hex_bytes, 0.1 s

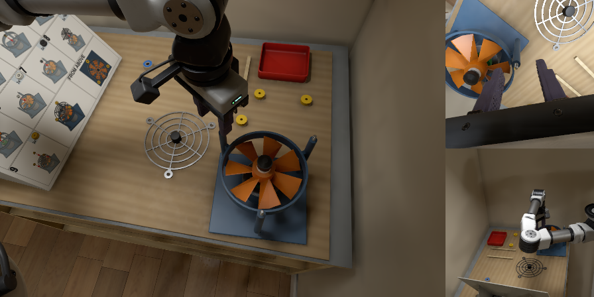R -39 391 250, 0 100 0, -68 0 73, 44. Base. Camera 605, -6 90 44, 100 6 0

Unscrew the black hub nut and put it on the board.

7776D48337FB7FE9DA987800800800
